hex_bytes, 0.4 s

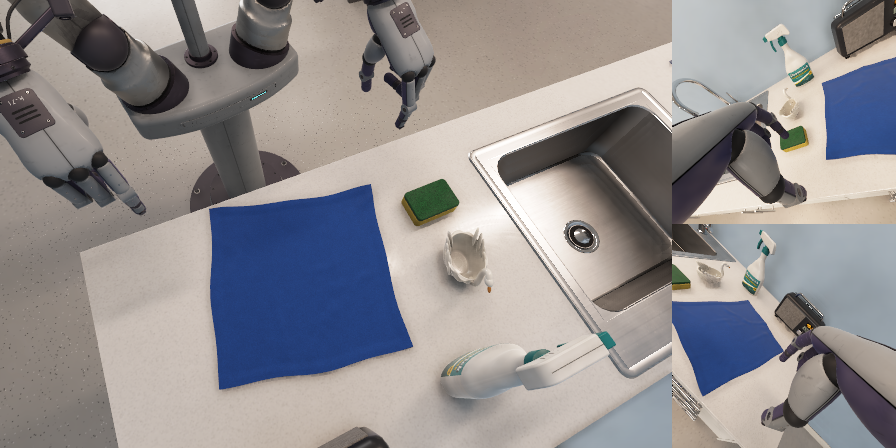R -263 424 241, 0 100 0, 62 0 -78, 46, tips 17 4 137, 27 97 138, 5 37 99, -11 31 88. L 111 457 432, 0 100 0, -66 0 75, 45, tips 17 -4 137, 26 -94 138, 6 -36 99, -11 -30 89. Camera 647, 5 91 41, 100 -6 0

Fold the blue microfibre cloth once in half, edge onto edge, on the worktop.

96F7FB9B0808809537C898008A28017F074F8008008008008008008008C379C94480C807450CD77FF75E8017F18AD801800800800800800800
